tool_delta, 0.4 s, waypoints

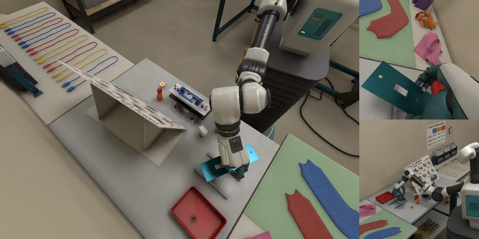R 175 527 149, 1 100 -2, 37 -2 -93, 52, tips 15 14 124, 24 81 125, 6 82 125, -10 42 56, -22 42 51. Base. Camera 630, 2 87 50, 100 -2 0

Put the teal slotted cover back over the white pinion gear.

R503499490501500506485t502526495i499486499m500488498r500499500l500500500 B500500500
